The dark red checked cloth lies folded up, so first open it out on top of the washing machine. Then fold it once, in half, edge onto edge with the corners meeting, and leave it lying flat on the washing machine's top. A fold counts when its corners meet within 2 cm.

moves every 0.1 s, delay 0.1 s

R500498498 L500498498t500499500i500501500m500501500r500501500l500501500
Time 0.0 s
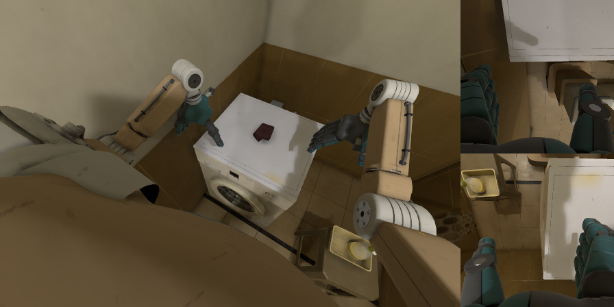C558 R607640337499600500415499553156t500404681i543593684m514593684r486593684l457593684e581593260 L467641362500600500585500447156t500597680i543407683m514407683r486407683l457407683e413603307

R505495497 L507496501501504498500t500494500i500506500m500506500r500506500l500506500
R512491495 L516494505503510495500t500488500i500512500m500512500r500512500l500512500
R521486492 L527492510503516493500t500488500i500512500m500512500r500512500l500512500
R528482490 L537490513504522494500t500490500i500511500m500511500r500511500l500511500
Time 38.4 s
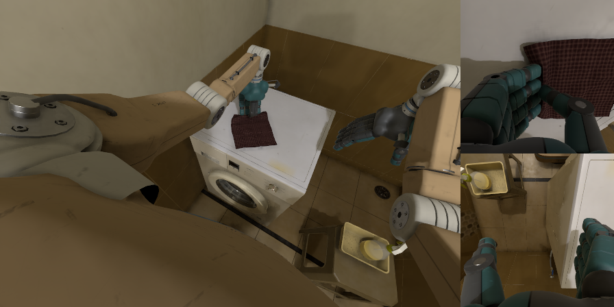C558 R625627330500600500415500553156t500404681i543593684m514593684r486593684l457593684e595586256 L524649403500600500510500401000t500515678i543496683m514496683r486496683l457496682e478584331

L502487474
L501491476
L501493480499500500500
L500495488
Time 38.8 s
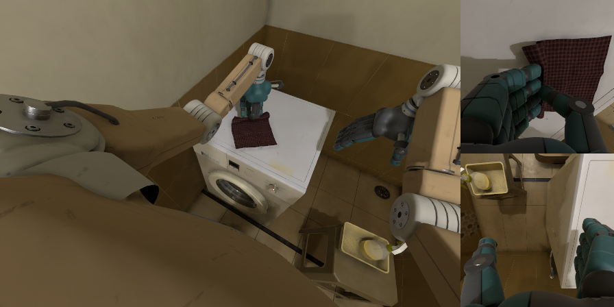C558 R625627331500600500415500553156t500404681i543593684m514593684r486593684l457593684e595586257 L525645395500600501510501401000t500515678i543496683m514496683r486496683l457496682e476590327

hold
L500498498
hold
hold
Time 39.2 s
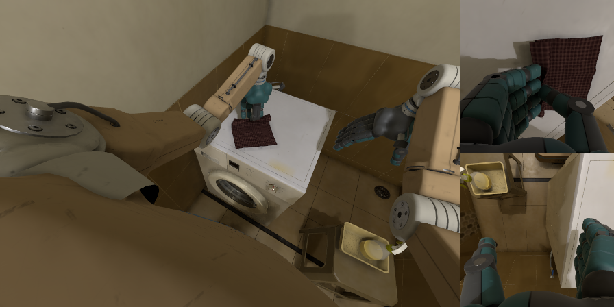C558 R625627331500600500415500553156t500404681i543593684m514593684r486593684l457593684e595586257 L525644392500600500510500401000t500515678i543496683m514496683r486496683l457496682e476592326

hold
hold
hold
hold
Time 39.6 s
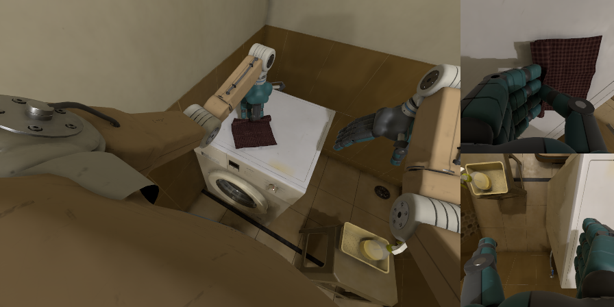C558 R625627331500600500415500553156t500404681i543593684m514593684r486593684l457593684e595586257 L525644392500600500510500401000t500515678i543496683m514496683r486496683l457496682e476592326

L501498489
L503499480
L504500475
L503500475
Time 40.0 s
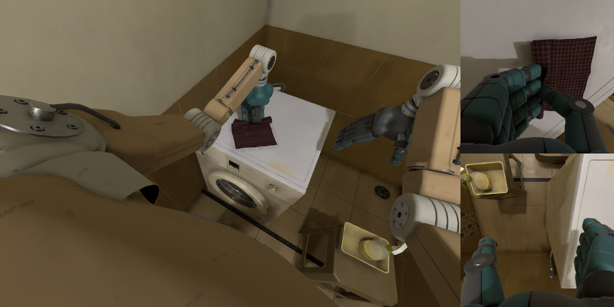C558 R625627330500600500415500553156t500404681i543593684m514593684r486593684l457593684e595586257 L526644388500600500510500401000t500515678i543496683m514496683r486496683l457496682e476594323

L504501474
L504501476
L503503478
L502506483
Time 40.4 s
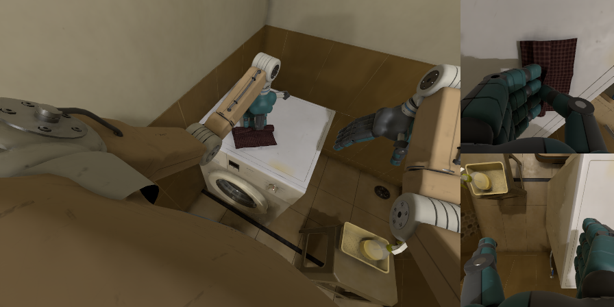C558 R625627331500600500415500553156t500404681i543593684m514593684r486593684l457593684e595586257 L528645377500600501510501401000t500515678i543496683m514496683r486496683l457496682e476601315

L502509487
L501510491
L501510492
L500509493
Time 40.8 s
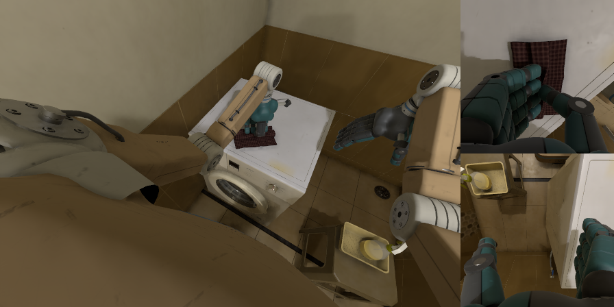C558 R625627331500600500415500553156t500404681i543593684m514593684r486593684l457593684e595586257 L529649372500600500510500401000t500515678i543496683m514496683r486496683l457496682e477605310

hold
L499500498
hold
hold
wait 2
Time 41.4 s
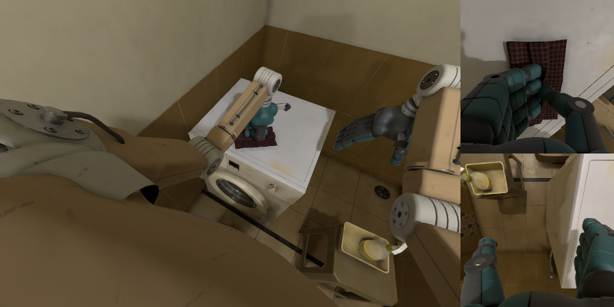C558 R625627331500600500415500553156t500404681i543593684m514593684r486593684l457593684e595586257 L529652370500600500510500401000t500515678i543496683m514496683r486496683l457496682e477606308

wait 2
Lt500481491i500507496m500507496r500507496l500507496
Lt500493497i500497499m500497499r500497499l500497499
Lt500506501i500485500m500492499r500492499l500485500
Lt500512503i500484501m500485501r500485501l500484501
Lt500514503i500485501m500484501r500482501l500485501
Lt500509502m500490501r500490501
